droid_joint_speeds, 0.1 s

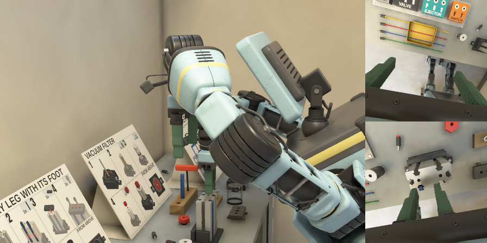R joints 140 28 -90 112 -73 92 -96, 434 -81 166, 1 0 -100, -1 -100 0, 30. L joints 170 48 -94 97 128 -116 57, 410 264 385, 0 -1 -100, 0 -100 1, 110. Torso joints 330. Base. Camera 110 1341 679, 27 -94 -21, -96 -27 -2

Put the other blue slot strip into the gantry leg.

[-0.06, 0.40, 0.00, -0.17, -0.09, 0.16, -0.55, 0.69, 0.00, 0.02, 0.00, 0.01, 0.00, 0.00, 0.00, 0.00, 0.000, 0.000, 0.000, 0.00]
